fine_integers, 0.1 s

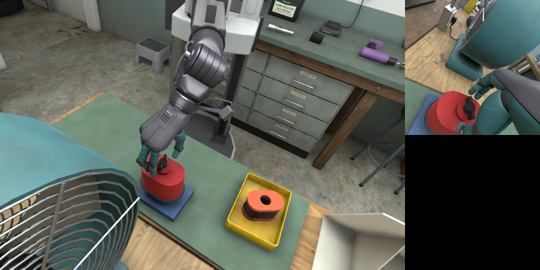R 781 113 155, -1 0 -100, 87 -49 -1, 55, tips 15 13 122, 24 83 123, 6 82 123, -8 31 78, -18 32 70. Camera 1111 240 610, -70 -10 -71, -28 95 13
78110,11320,15480,-27073,-15901,147,5477,1496,1274,12192,2350,8256,12313,595,8246,12313,-847,3115,7837,-1807,3236,7026

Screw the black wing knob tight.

78024,11287,15576,-24536,-19642,17,5504,1501,1221,12188,2352,8290,12290,594,8261,12313,-846,3086,7830,-1781,3261,7080
